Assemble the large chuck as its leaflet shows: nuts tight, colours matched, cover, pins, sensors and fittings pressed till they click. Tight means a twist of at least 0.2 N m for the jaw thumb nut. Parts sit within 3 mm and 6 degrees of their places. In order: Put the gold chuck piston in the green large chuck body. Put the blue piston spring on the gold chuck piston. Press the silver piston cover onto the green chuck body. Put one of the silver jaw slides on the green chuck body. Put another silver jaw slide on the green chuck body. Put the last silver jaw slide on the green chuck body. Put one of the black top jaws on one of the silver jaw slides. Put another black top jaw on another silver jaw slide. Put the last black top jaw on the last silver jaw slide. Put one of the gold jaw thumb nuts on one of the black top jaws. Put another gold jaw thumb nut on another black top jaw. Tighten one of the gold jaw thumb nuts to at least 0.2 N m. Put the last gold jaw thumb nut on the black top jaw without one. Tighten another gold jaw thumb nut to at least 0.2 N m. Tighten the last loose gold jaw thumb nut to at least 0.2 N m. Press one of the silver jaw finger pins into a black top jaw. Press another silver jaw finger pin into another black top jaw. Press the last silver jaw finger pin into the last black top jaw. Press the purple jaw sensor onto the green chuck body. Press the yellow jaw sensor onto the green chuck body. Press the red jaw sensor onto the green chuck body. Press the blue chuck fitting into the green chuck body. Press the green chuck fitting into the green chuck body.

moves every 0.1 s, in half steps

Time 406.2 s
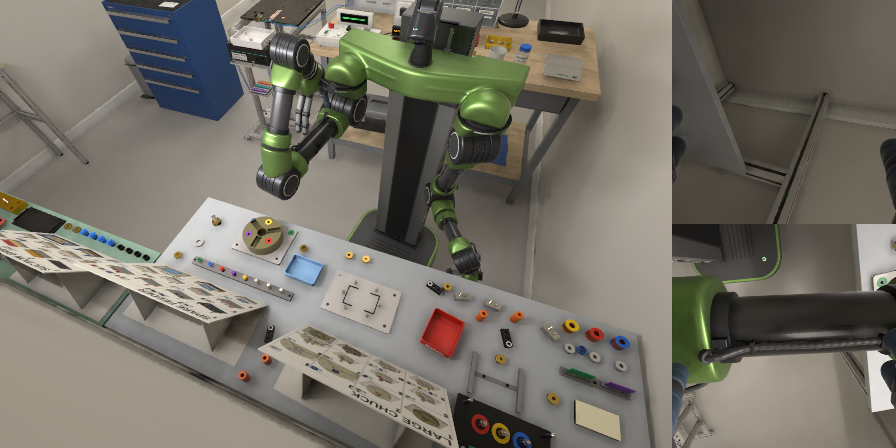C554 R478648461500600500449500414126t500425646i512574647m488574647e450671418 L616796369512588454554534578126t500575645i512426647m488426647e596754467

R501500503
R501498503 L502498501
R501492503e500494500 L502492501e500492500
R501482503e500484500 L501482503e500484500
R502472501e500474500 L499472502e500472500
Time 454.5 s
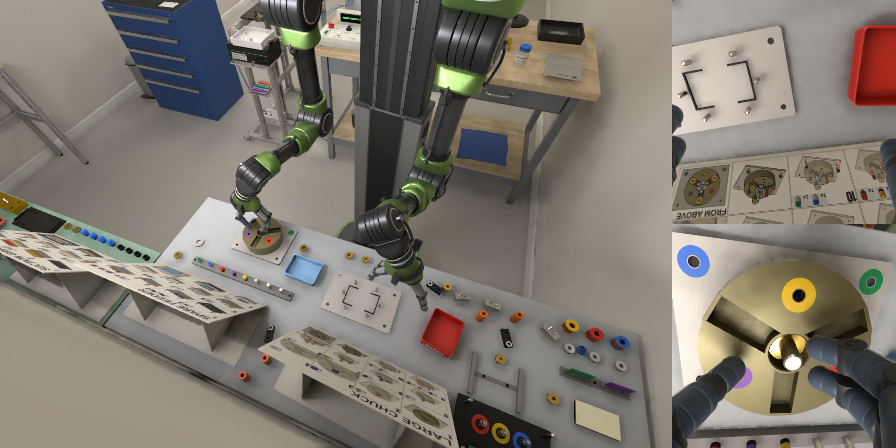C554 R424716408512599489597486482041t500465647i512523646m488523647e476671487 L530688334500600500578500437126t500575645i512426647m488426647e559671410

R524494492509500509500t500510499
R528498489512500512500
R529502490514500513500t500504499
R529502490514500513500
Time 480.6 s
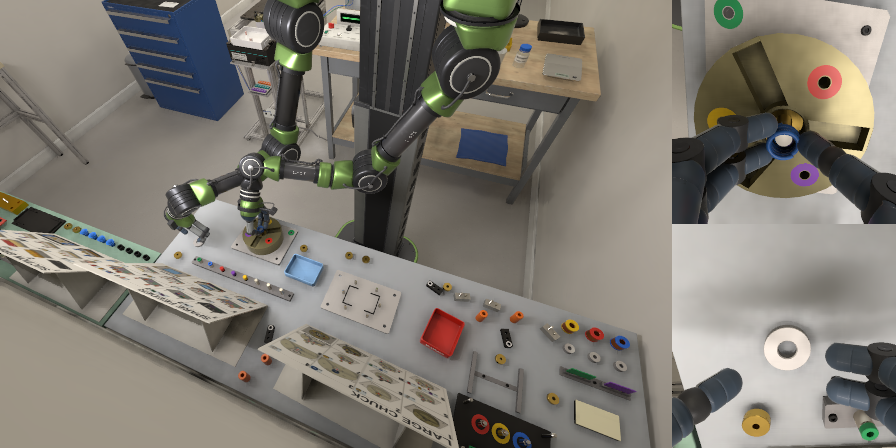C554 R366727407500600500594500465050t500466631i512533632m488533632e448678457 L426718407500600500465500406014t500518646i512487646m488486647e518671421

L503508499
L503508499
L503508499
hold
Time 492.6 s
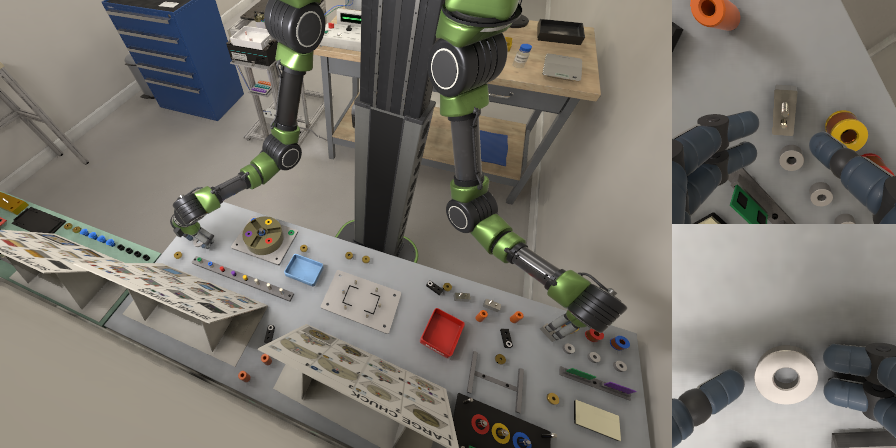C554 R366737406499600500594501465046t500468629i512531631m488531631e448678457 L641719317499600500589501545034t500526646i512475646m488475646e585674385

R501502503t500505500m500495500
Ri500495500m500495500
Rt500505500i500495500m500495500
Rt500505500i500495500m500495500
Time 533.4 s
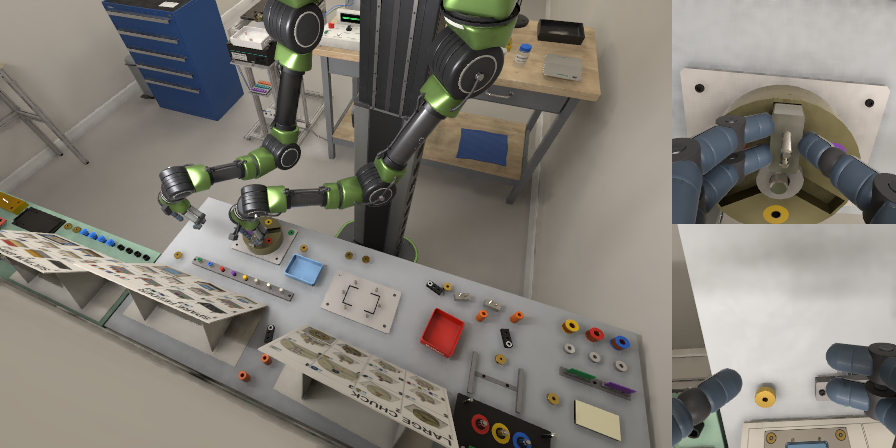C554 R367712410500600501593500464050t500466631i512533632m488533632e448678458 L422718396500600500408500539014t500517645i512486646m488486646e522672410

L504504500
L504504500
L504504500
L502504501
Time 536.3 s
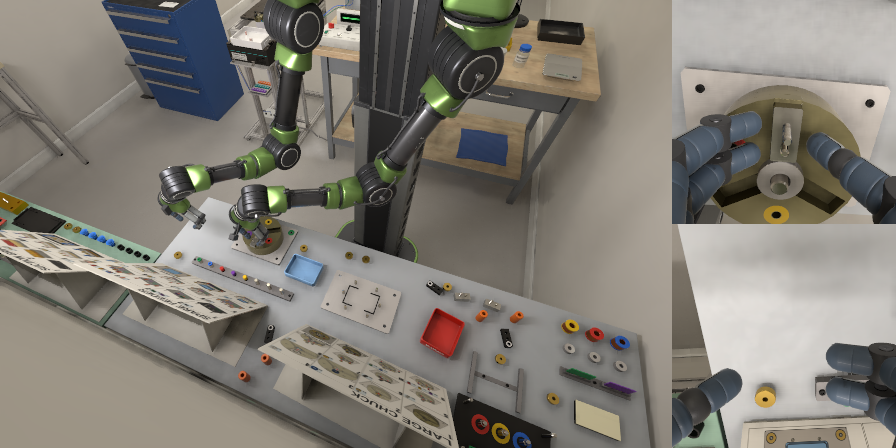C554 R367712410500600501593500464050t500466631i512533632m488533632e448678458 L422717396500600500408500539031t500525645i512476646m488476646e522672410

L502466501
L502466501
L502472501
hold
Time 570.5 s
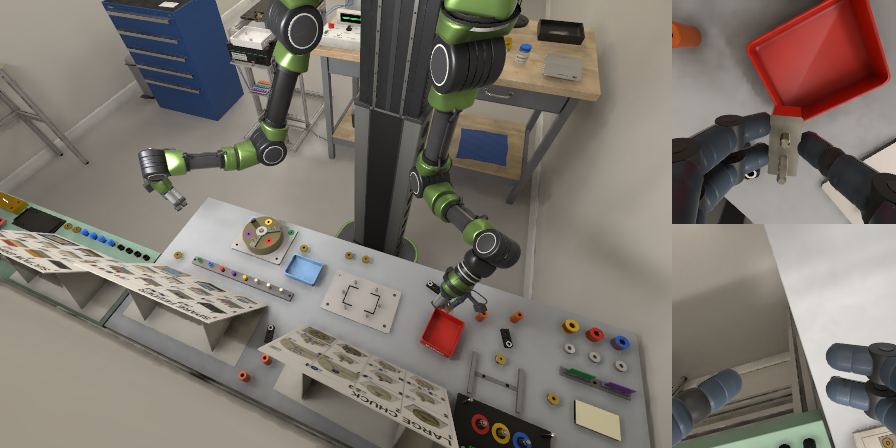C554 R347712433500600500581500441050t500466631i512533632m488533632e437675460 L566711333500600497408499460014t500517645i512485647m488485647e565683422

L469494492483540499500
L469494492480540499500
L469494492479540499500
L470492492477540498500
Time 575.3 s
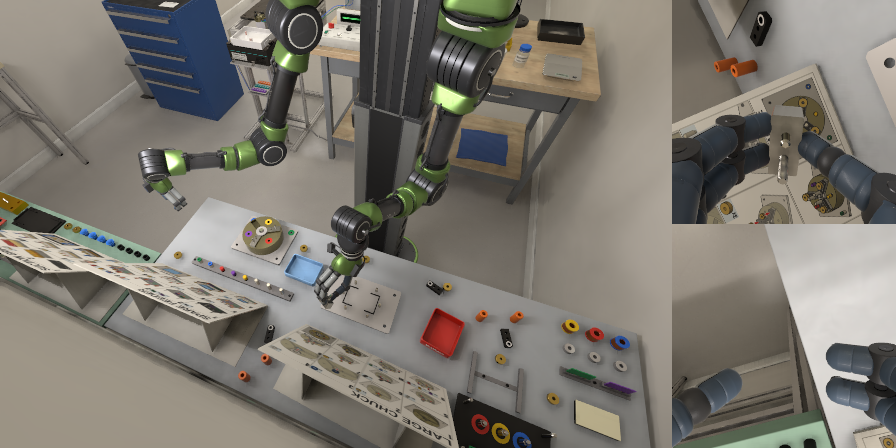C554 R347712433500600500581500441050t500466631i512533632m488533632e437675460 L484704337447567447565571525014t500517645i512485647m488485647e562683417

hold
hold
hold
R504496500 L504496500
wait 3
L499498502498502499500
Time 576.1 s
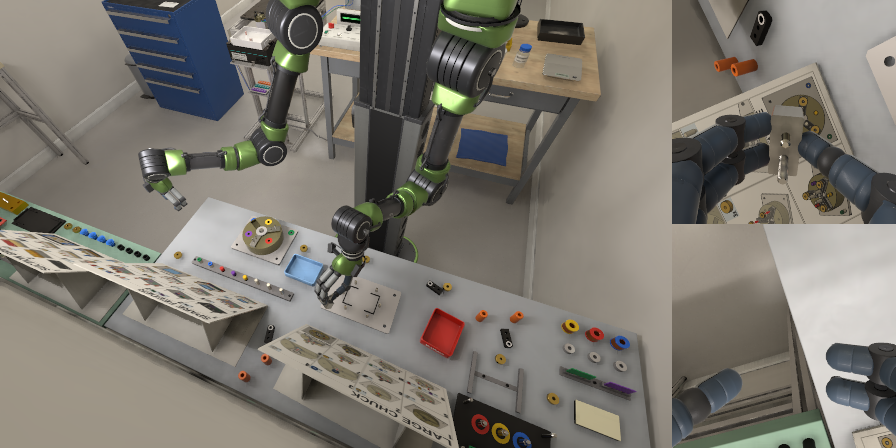C554 R347712433500600500581500441050t500466631i512533632m488533632e437675460 L484704337447567447565571525014t500517645i512485647m488485647e562683417

L487498509493512492500
L470500517486524487500
L460498523484534481500
L454498527484538479500
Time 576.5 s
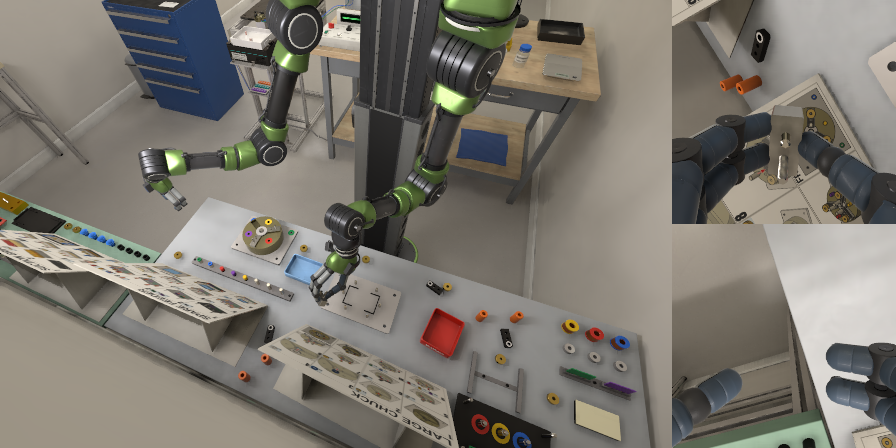C554 R347712433500600500581500441050t500466631i512533632m488533632e437675460 L479704339446568450573567511014t500517645i512485647m488485647e561683416

L453496529484538477500
L454498531483540476500
L456498532484540477500
L456498532484540477500
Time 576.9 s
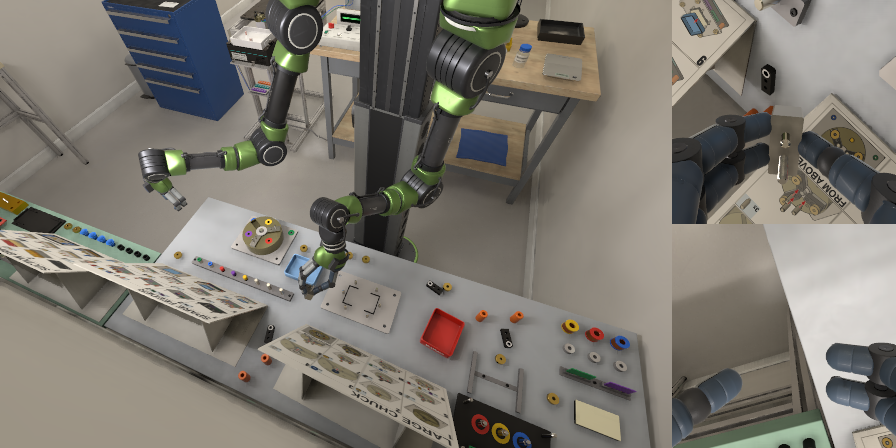C554 R347712433500600500581500441050t500466631i512533632m488533632e437675460 L471704344445571456582556488014t500517645i512485647m488485647e558683415

L456498532485540475500
L458498533485540475500
L458496533487540476500
R503498499 L462498533491538478500
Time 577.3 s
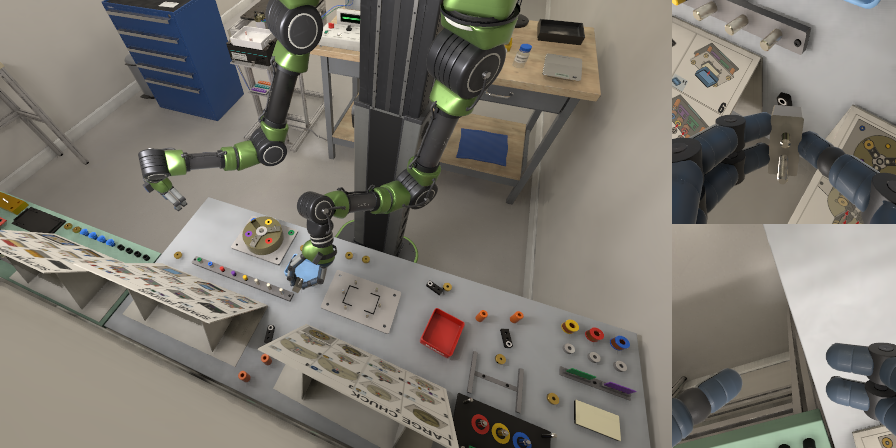C554 R347712433500600500581500441050t500466631i512533632m488533632e437675460 L464704350446576463583543465014t500517645i512485647m488485647e553682414

L465498532491536478500
L466498530492534479500
L467498531492534479500
L467496531492534479500
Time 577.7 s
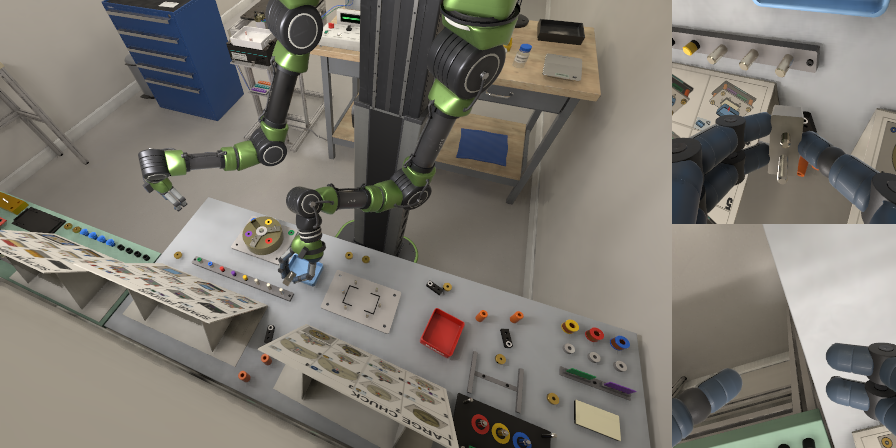C554 R347712432500600500581500441050t500466631i512533632m488533632e437675460 L457704355449581470579530447014t500517645i512485647m488485647e548681413

L467498533493536477500
L467496533494536475500
L466496535497536474500
L468498534497538474500
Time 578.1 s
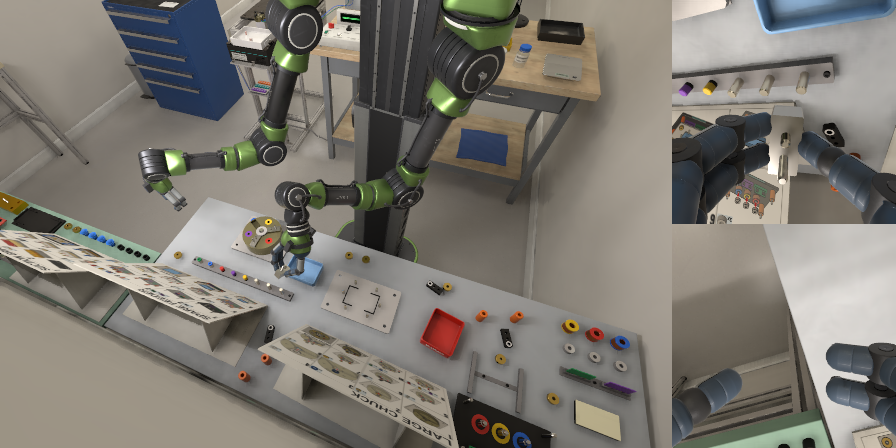C554 R347712432500600500581500441050t500466631i512533632m488533632e437675460 L451704361456587478570517431014t500517645i512485647m488485647e543680412

L468498535498538472500
L468498535498538472500
L469498536500538471500
L469498536502538472500
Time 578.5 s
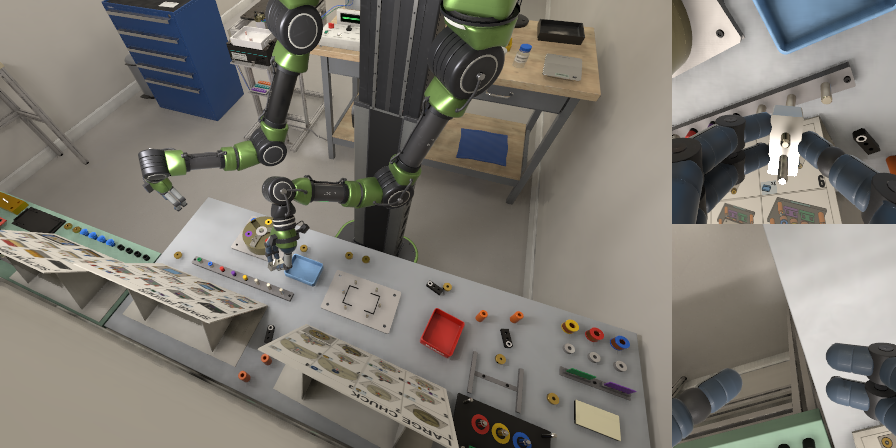C554 R347712432500600500581500441050t500466631i512533632m488533632e437675460 L446705367467593486555507417014t500517645i512485647m488485647e535678412

L472498535501536474500t500487495i500513494
L476498533503534475500
L478500532502532477500
L479500530504532478500
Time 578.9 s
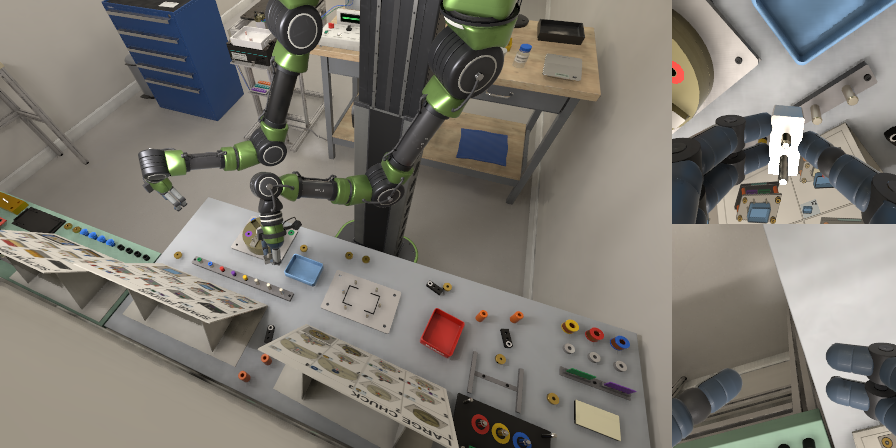C554 R347712432500600500581500441050t500466631i512533632m488533632e437675460 L442705372479597493538501407014t500517645i512485646m488486647e529675411

L477498534505534476500
L474498536505536476500
L472498540504540478500
L474498541503540479500
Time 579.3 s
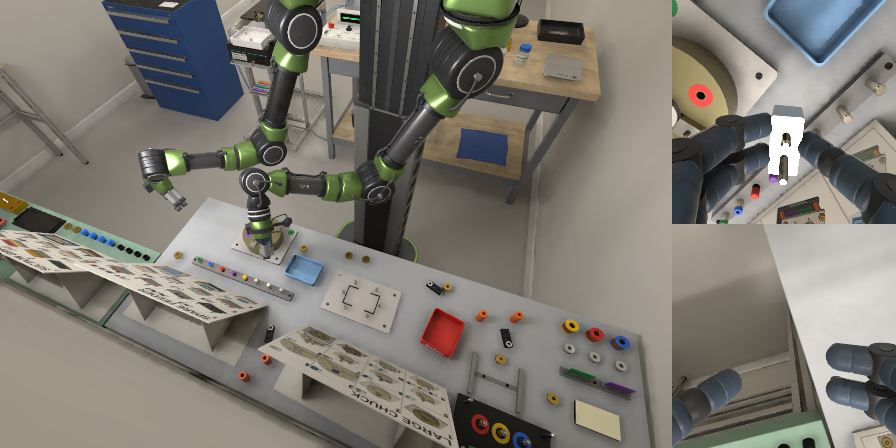C554 R347712432500600500581500441050t500466631i512533632m488533632e437675460 L437705378492600498517500402014t500517645i512485646m488486647e522672412

L475498543502542486500
L475498543501540489500
L476500546501540494500
L476498546500540496500
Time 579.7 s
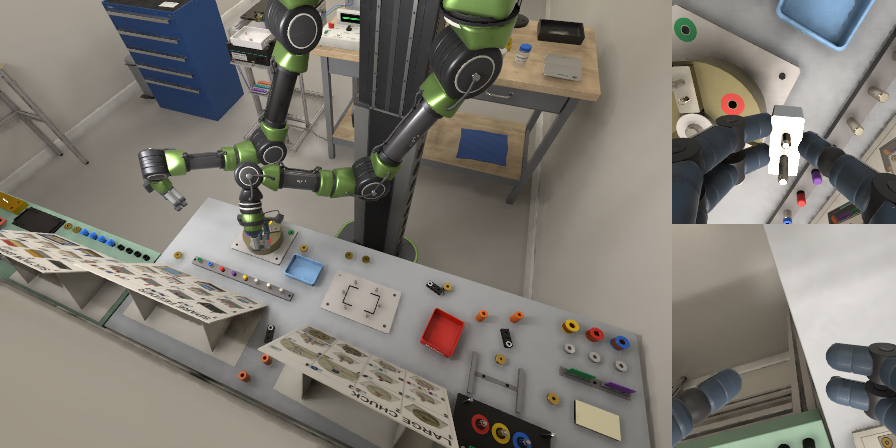C554 R347712432500600500581500441050t500466631i512533632m488533632e437675460 L433706386499600500494500400014t500517645i512485646m488486647e518670414

L478500547501542498500
L478500547500542500500
L479500548500542500500
L479498548499540502500
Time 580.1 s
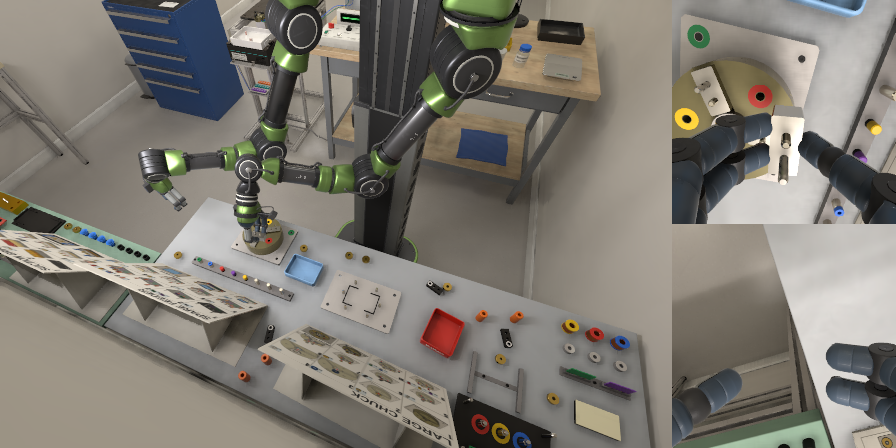C554 R347712432500600500581500441050t500466631i512533632m488533632e437675460 L429706393500600500470500405014t500517645i512486646m488486647e518670416

L481498549501540503500
L481500549501540503500
L482500551500542500500
L483500550500542500500
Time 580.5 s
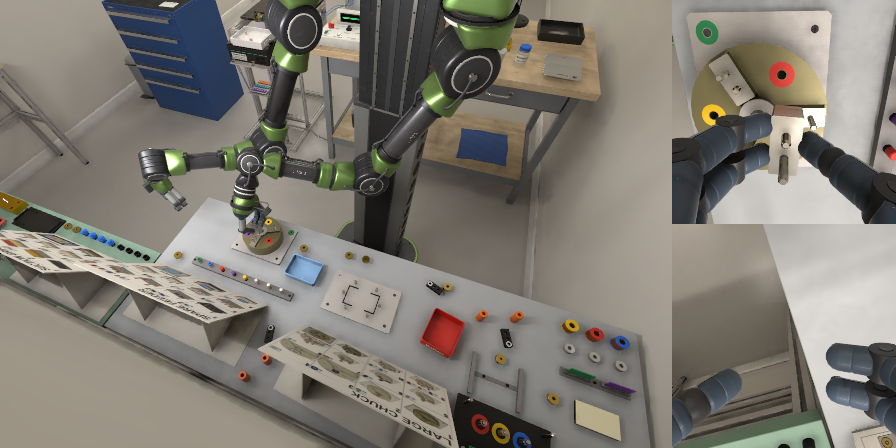C554 R347712432500600500581500441050t500466631i512533632m488533632e437675460 L425706401500600500449500414014t500517645i512486646m488486647e519671418

L485500550500540500500
L485500550499540502500
L485502550499540502500
L487502551499540502500
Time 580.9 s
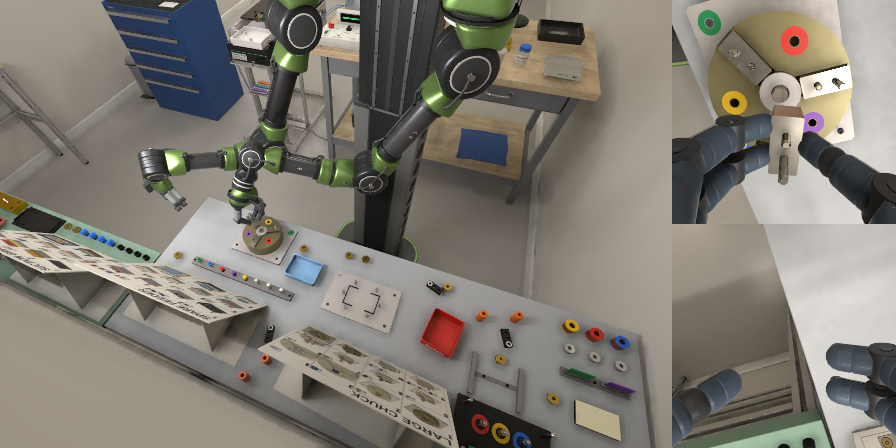C554 R347712432500600500581500441050t500466631i512533632m488533632e437675460 L422707410499600500430500428014t500517645i512486646m488486647e519671421

L490500544500534500500
L492502536502528501500
L496512522
L499524511
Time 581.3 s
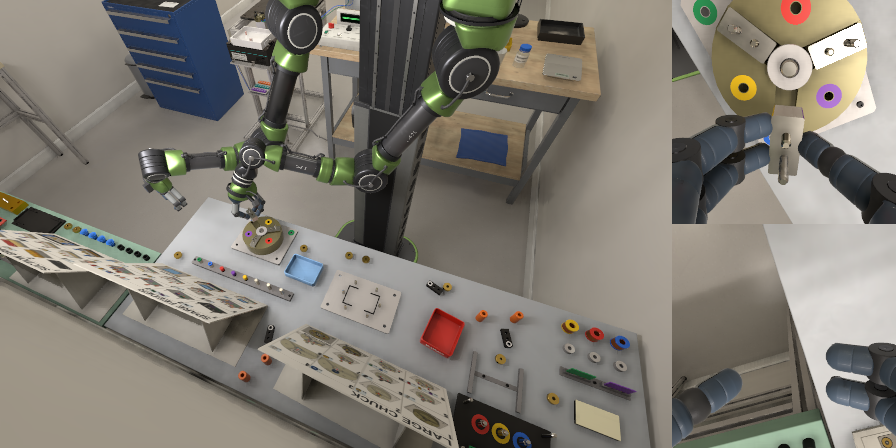C554 R347712433500600500581500441050t500466631i512533632m488533632e437675460 L420708415499600500421500439014t500517645i512486646m488486647e519671422

L501534503
L502536501
L502526501500500500500
hold
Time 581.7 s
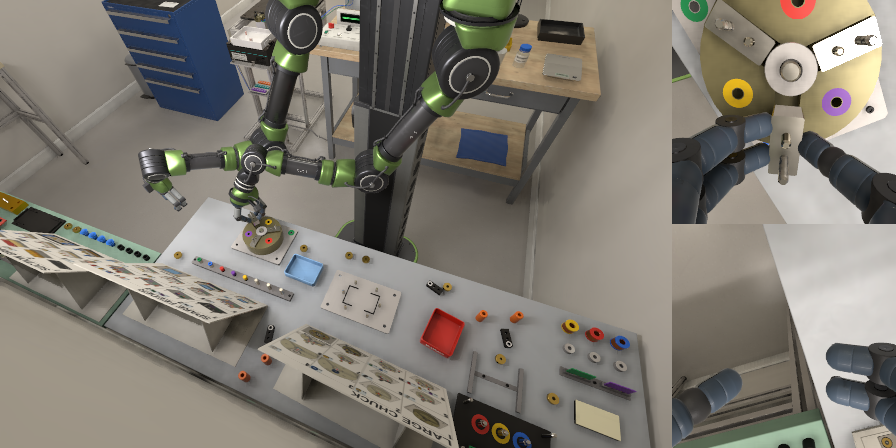C554 R347712432500600500581500441050t500466631i512533632m488533632e437675460 L420714415500600501420500440014t500517645i512486646m488486647e520671422

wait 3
L503498499
L504502497
L505504498
L505506498
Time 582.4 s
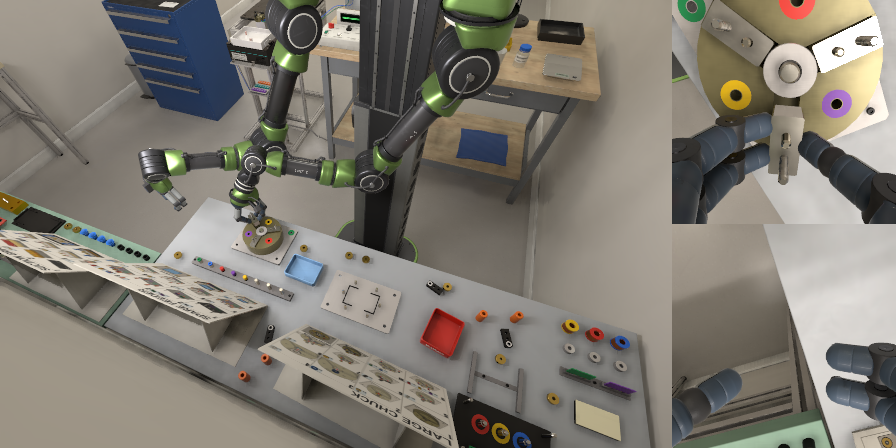C554 R347712432500600500581500441050t500466631i512533632m488533632e437675460 L420715415500600501420500440014t500517645i512486646m488486647e520672422

L505506498
L504506497
L504504497
L503504499
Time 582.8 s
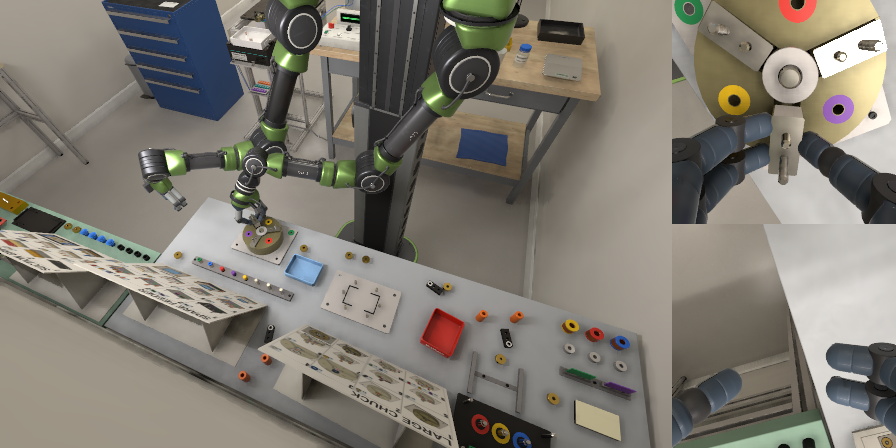C554 R347712432500600500581500441050t500466631i512533632m488533632e437675460 L420716415500600501420500440014t500517645i512486646m488486647e521672422

hold
L502504501
hold
L502504501
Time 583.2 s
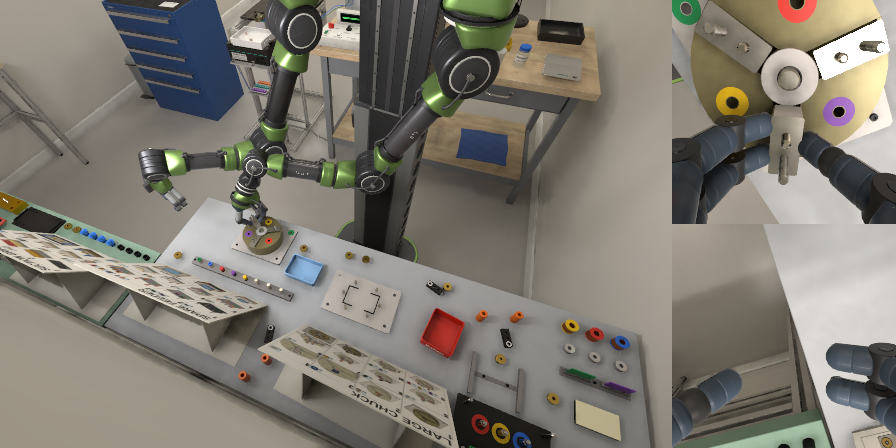C554 R347712432500600500581500441050t500466631i512533632m488533632e437675460 L420717414500600501420500440014t500517645i512486646m488486647e521672422

L504504502
L504504502i500512495m500514494
L504504500
hold
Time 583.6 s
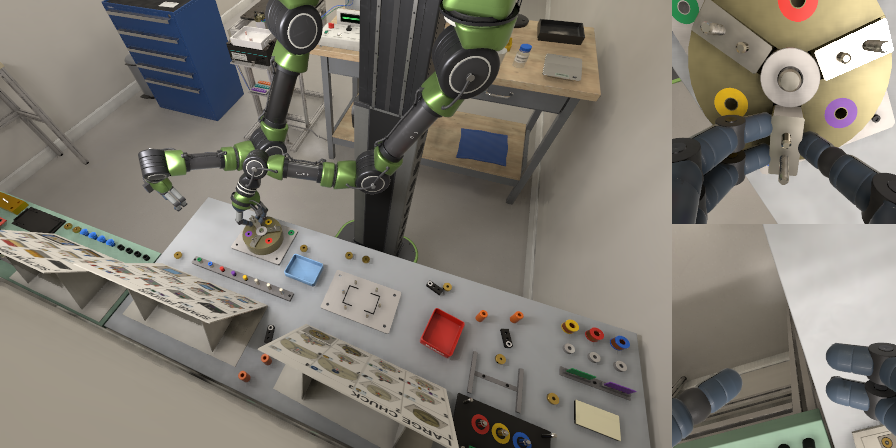C554 R347712432500600500581500441050t500466631i512533632m488533632e437675460 L420718415500600501420500440014t500517645i512486646m488486646e521672422

L503502499
L502504501
hold
L504504502
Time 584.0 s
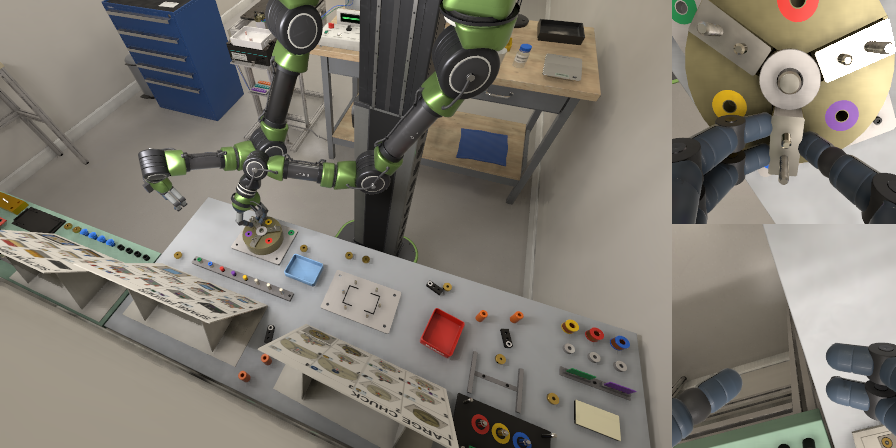C554 R347712432500600500581500441050t500466631i512533632m488533632e437675460 L420719414500600501420500440014t500517645i512486646m488486646e521672422

L502504501
L502506501
L502498501
hold
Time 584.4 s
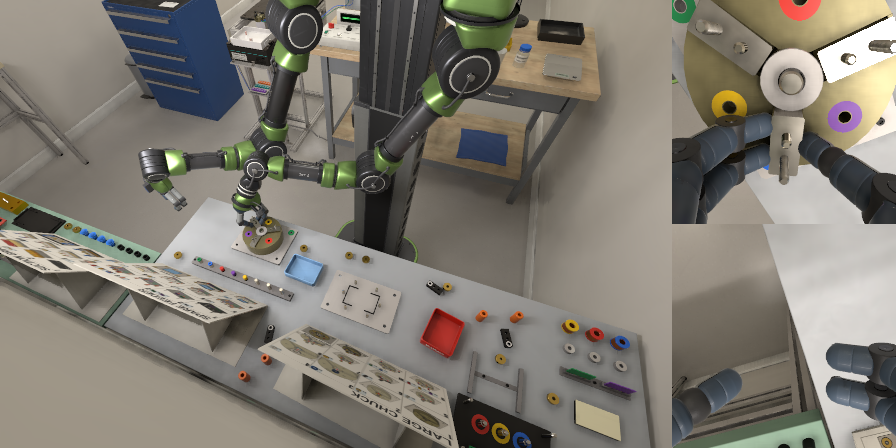C554 R347712433500600500581500441050t500466631i512533632m488533632e437675460 L420720415500600501420500440014t500517645i512486646m488486646e521672422

hold
L503494499
hold
hold
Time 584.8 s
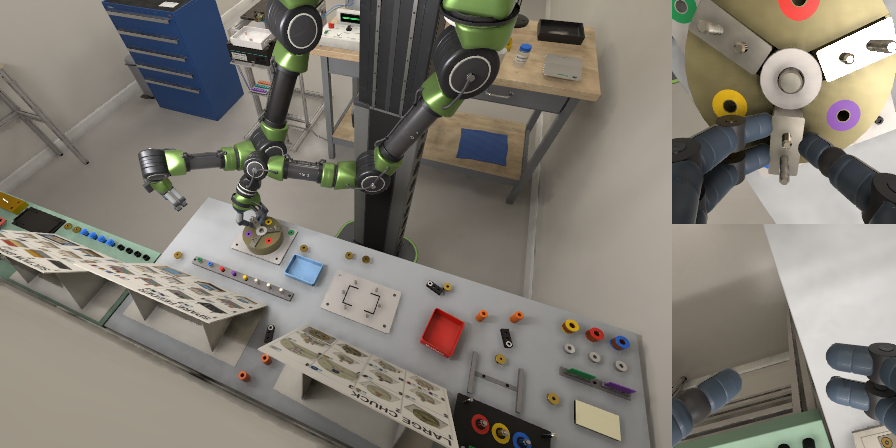C554 R347712433500600500581500441050t500466631i512533632m488533632e437675460 L420719415500600501420500440014t500517645i512486646m488486646e521672422

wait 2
L502500501
hold
L502502501
L502502501
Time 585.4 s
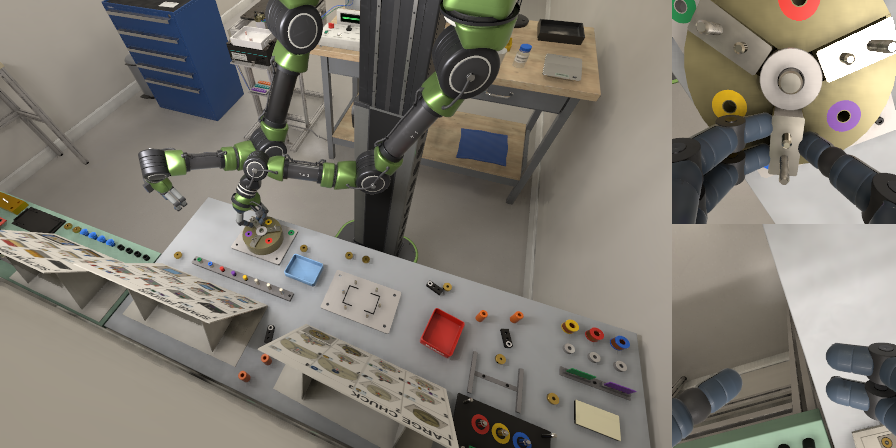C554 R347712432500600500581500441050t500466631i512533632m488533632e437675460 L420719415500600501420500440014t500517645i512486646m488486646e521672422

L504502502
hold
hold
hold
L503498499t500490497i500508497m500510496
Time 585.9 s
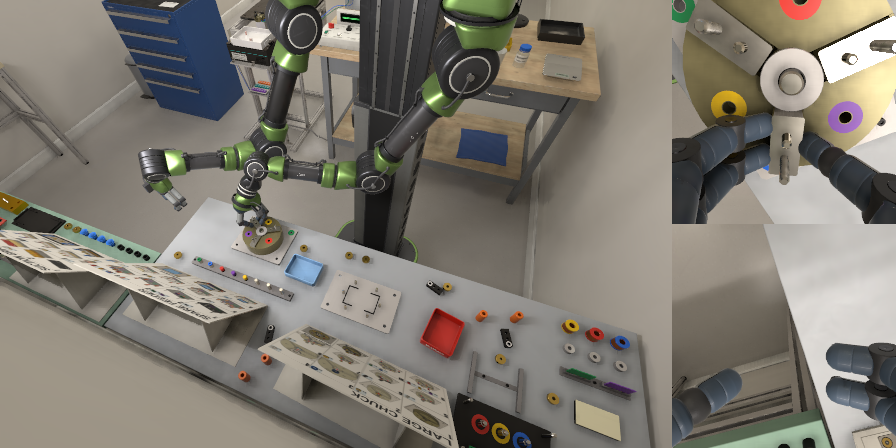C554 R347712432500600500581500441050t500466631i512533632m488533632e437675460 L420720415500600501420500440014t500517645i512486646m488486646e521672422

Lt500497499i500503499m500503499
Lt500501500i500499500m500499500
L503496499t500502500i500498500m500498500
L503492499t500503500i500497500m500497500
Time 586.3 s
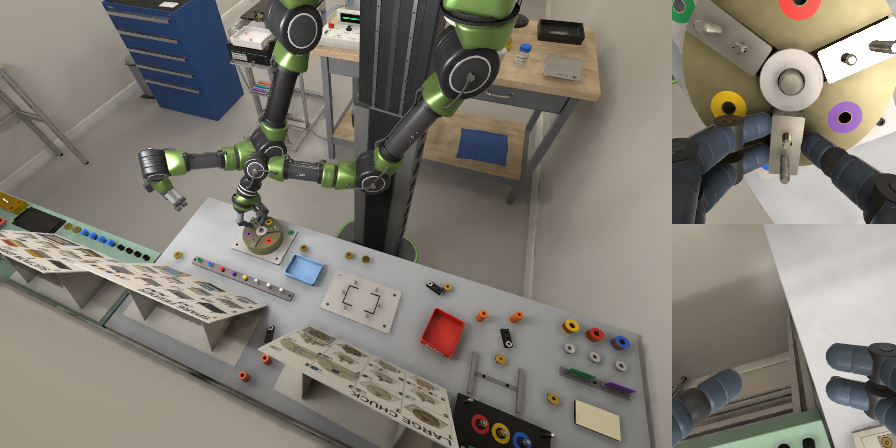C554 R347712433500600500581500441050t500466631i512533632m488533632e437675460 L420720415500600501420500440018t500519646i512484646m488484647e521672422

L504486502t500504500i500496500m500496500
L504478502t500506500i500493500m500492500
L504472502i500493500
L503466499
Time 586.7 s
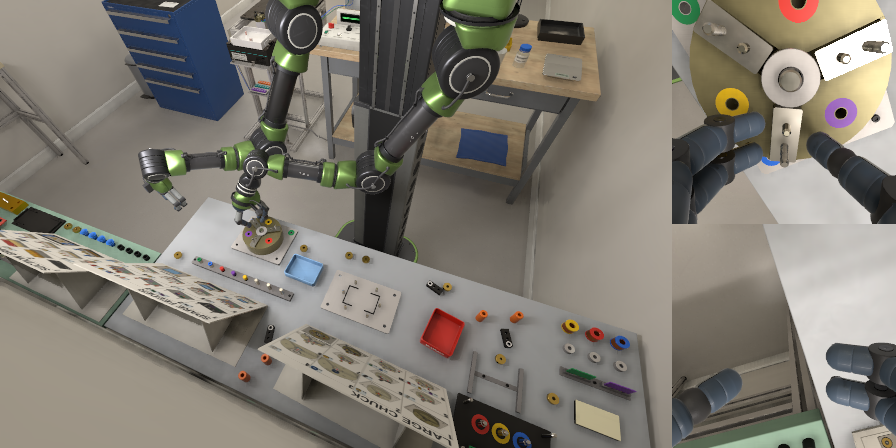C554 R347712432500600500581500441050t500466631i512533632m488533632e437675460 L421717415499600501420500440030t500525646i512478646m488477647e521672422

L503464499
L503462499m500499500
L504464502
L504474502
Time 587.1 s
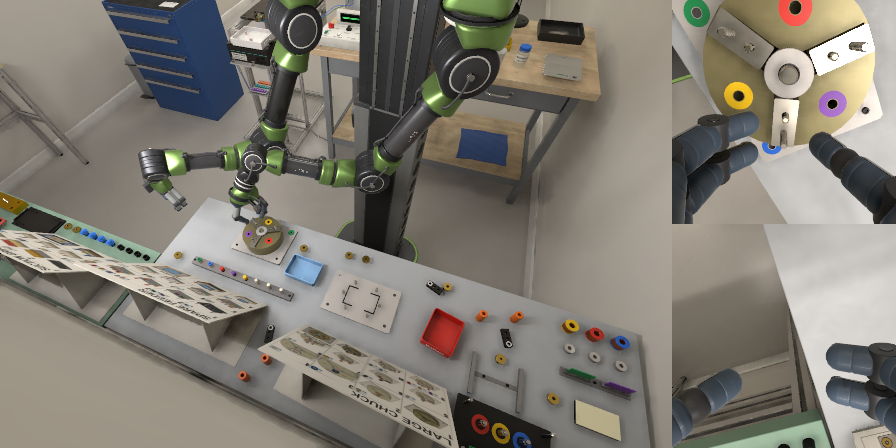C554 R347712432500600500581500441050t500466631i512533632m488533632e437675460 L420711414499600501420500440033t500526646i512475646m488475647e520672422

L504486502
hold
hold
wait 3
Re500492500 Le500492500
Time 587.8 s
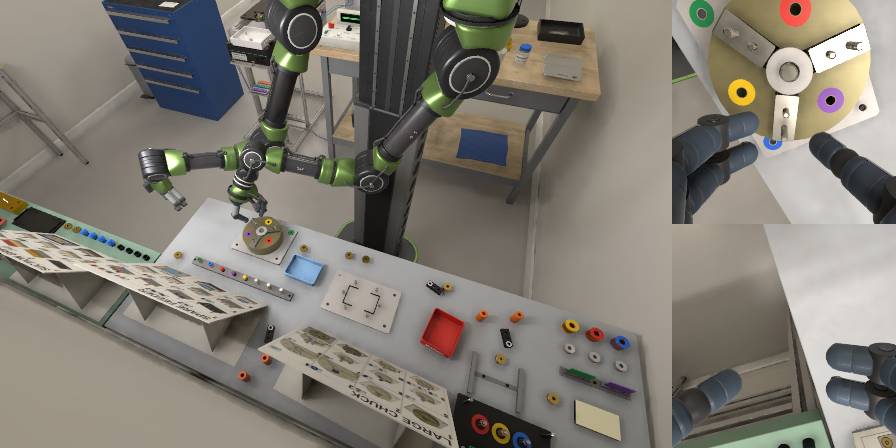C554 R347712432500600500581500441050t500466631i512533632m488533632e437675460 L421710414500600501420500440033t500526646i512475646m488475647e520671422

Re502484501 Le500484500
R504500502e502476501 Le503476499
Re504472502 Le503472499
Re504466502 L504502500e503466499
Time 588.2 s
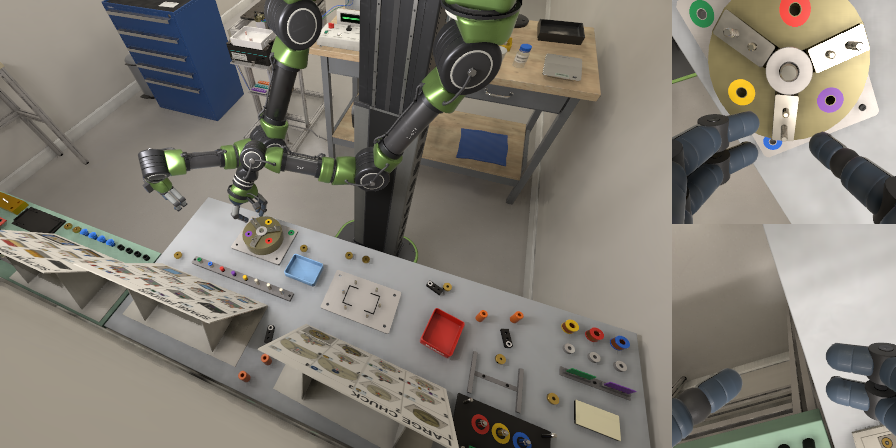C554 R347712433500600500581500441050t500466631i512533632m488533632e438672460 L421709414500600501420500440033t500526646i512475646m488475647e520668422

Re504460502 Le503462499
Re504456502 Le503456499
Re504452502 L502500501e503452499
Re502448501 Le502448501
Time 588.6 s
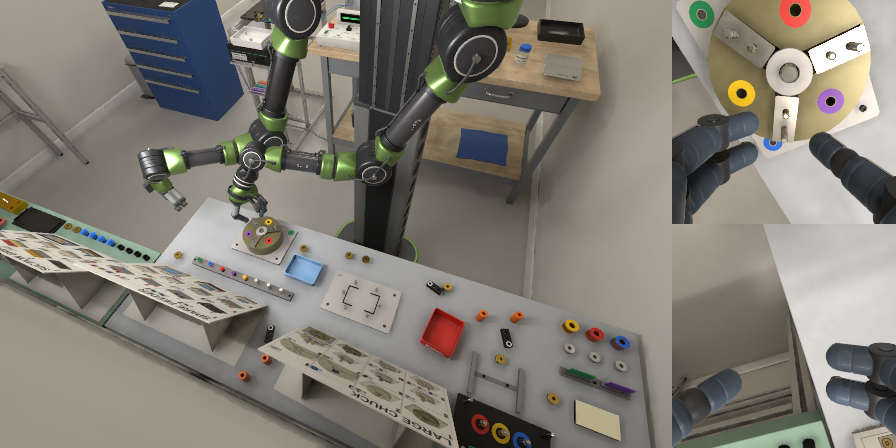C554 R347712433500600500581500441050t500466631i512533632m488533632e439666461 L421710414500600501420500440033t500526646i512475646m488475647e521662422

Re502446501 Le500446500
Re500446500 Le500446500
Re500446500 Le498446499
Re498446499 Le497446501
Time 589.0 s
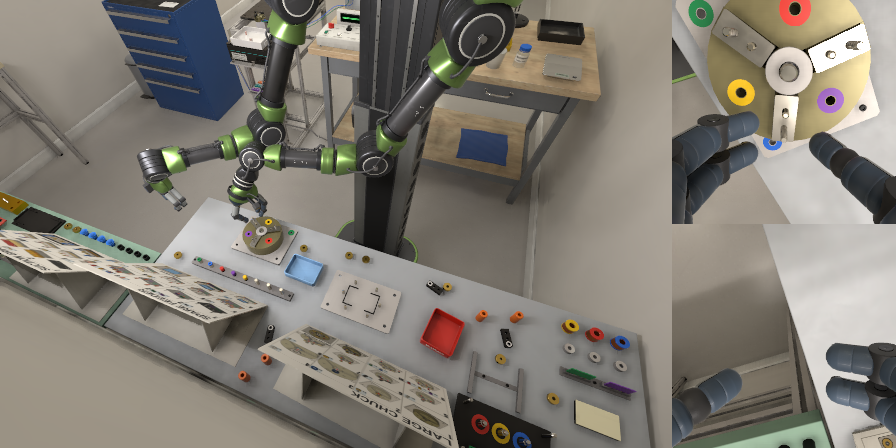C554 R347712433500600500581500441050t500466631i512533632m488533632e439657461 L421710414500600501420500440033t500526646i512475646m488475647e521653422

Re496446498 Le496444500
Re495444497 Le494444499
Re493444497 Le493444501
R503496499e493450497 L504496502e493450501
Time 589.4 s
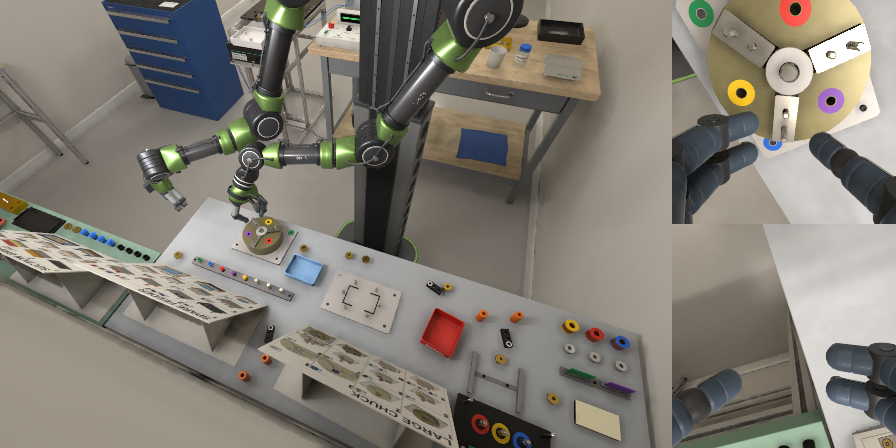C554 R347712433500600500581500441050t500466631i512533632m488533632e439648461 L421710414500600501420500440033t500526646i512475646m488475647e521644422

Re493458497 Le493456501
Re493466497 Le493464501
L503496499
Re495482497 L503496499e494480499
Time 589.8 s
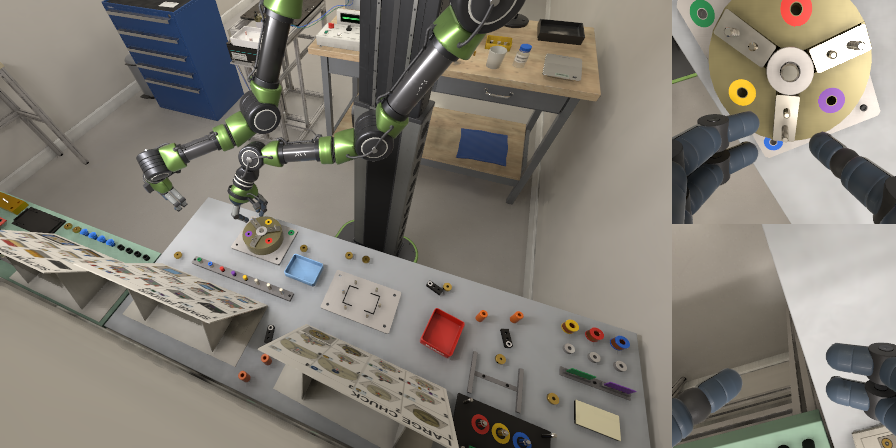C554 R347712432500600500581500441050t500466631i512533632m488533632e438642460 L421710415500600501420500440033t500526646i512475646m488475647e520637422

hold
hold
R504496502
hold
hold
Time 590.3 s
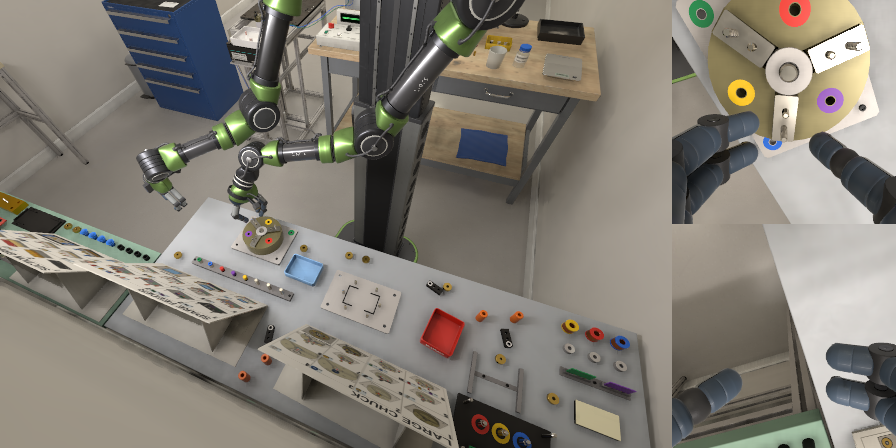C554 R347712432500600500581500442050t500466631i512533632m488533632e438641460 L421710414500600501420500440033t500526646i512475646m488475647e520636422

hold
L520496467500486500500t500499500i500501500m500501500
L538496434500470500500
L555494409500460500500
L560494402500456500500
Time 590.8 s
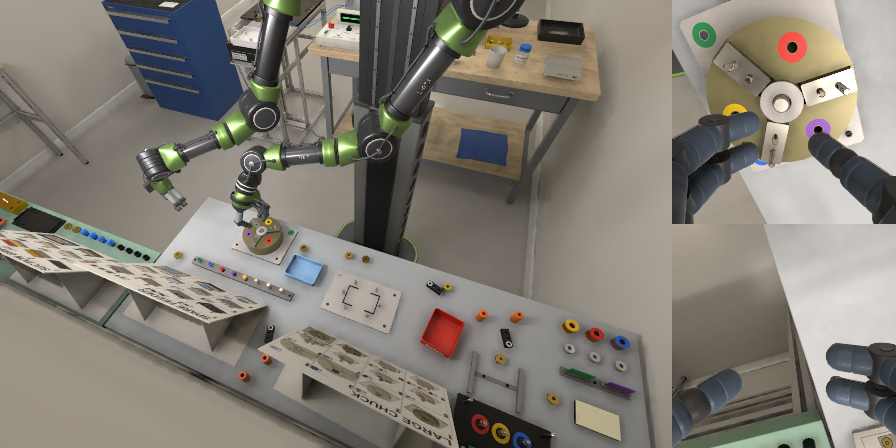C554 R347712433500600500581500441050t500466631i512533632m488533632e438641460 L425709406499600501428500430032t500525646i512476646m488476647e523638419

L564494404500454500500
L566494408498454499500
L568492413498454499500
L569492416498454499500
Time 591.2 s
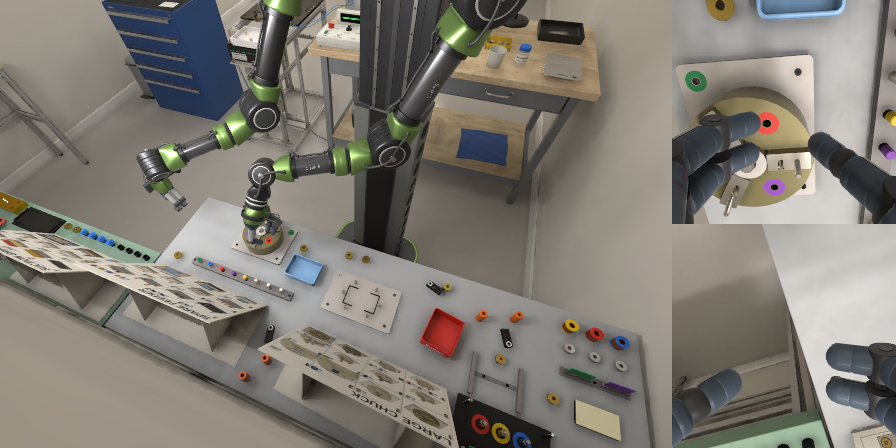C554 R347712432500600500581500441050t500466631i512533632m488533632e438641460 L435708390499600501449500414032t500525646i512476646m488476647e530641416

L572492419500454500500
L573494422501454498500
L576496425499454497500
L577496428499454497500
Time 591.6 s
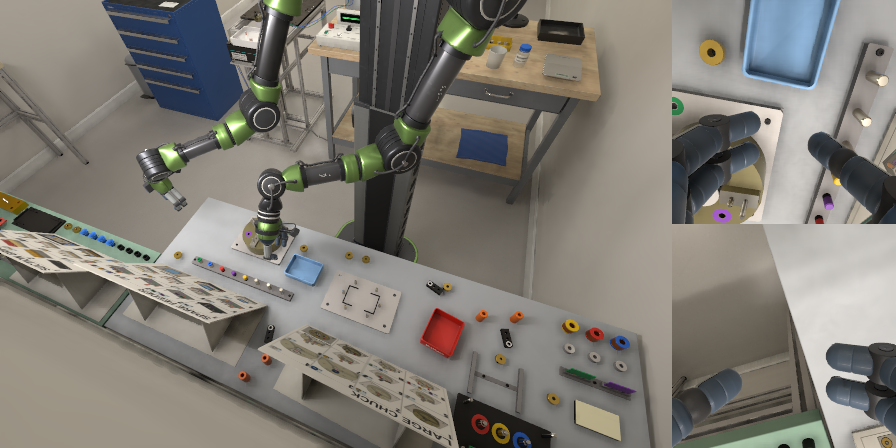C554 R347712432500600500581500441050t500466631i512533632m488533632e438641460 L447707377499600501474501404032t500525646i512476646m488476647e536643413

L578496433498454499500
L579494436498454499500
L580492439498454499500
L581494441500454500500
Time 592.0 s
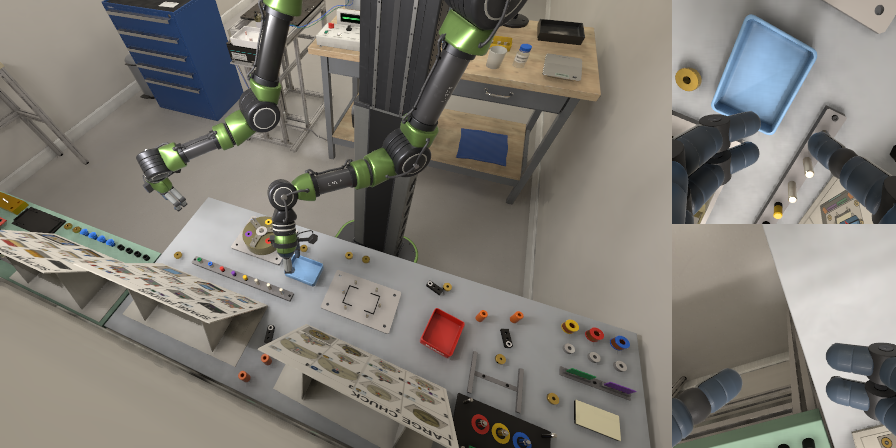C554 R347712432500600500581500441050t500466631i512533632m488533632e438641460 L460707366500600500500500400032t500525646i512476646m488476647e542645412

L581496446500454500500
L582498448500454500500
L583500451499454497500
L583500456499454497500
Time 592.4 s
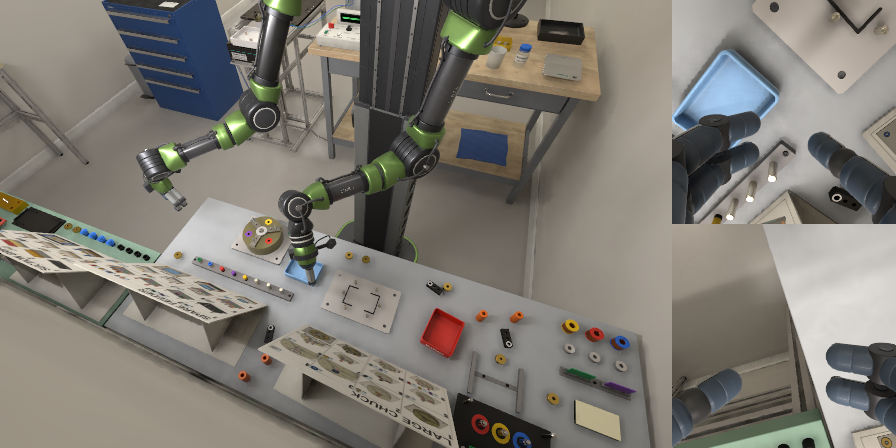C554 R347712432500600500581500441050t500466631i512533632m488533632e438641460 L473706357499600501526501404032t500525646i512476646m488476647e547646411

L583502460499454497500
L584500463500454500500
L584502467500454500500
L585504470500454500500
